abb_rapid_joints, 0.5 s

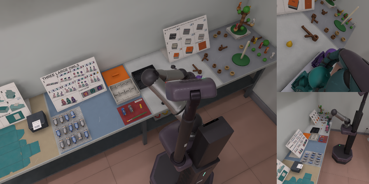R joints -28 55 -63 117 67 16 2, 452 -242 131, 5 0 -100, 25 -97 1, 45, tips 15 15 124, 23 75 125, 6 76 125, -10 43 56, -22 42 51. Torso joints 680. Base. Camera -401 495 1526, 54 -21 -81, -43 -90 -5
MoveAbsJ [-27.8,55.4,-63.3,117.3,67.3,16.0,2.0], vmax, fine, tool0;
g_MoveTo 45.3;
Set_thumb [15.1,15.1,124.5];
Set_index [23.2,75.3,125.3];
Set_middle [5.6,75.5,125.1];
Set_ring [-10.3,42.6,56.2];
Set_little [-21.8,41.6,50.8];
Set_torso [679.9];
Set_base [0.0,0.0,0.0];

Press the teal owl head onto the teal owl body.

MoveAbsJ [-27.3,56.4,-62.6,116.6,66.8,16.2,1.6], vmax, fine, tool0;
g_MoveTo 30.5;
Set_thumb [16.1,45.1,117.5];
Set_index [21.5,59.4,121.5];
Set_middle [6.6,61.5,121.1];
Set_ring [-10.6,42.0,56.0];
Set_little [-21.4,41.6,50.7];
Set_base [0.1,-0.1,0.0];
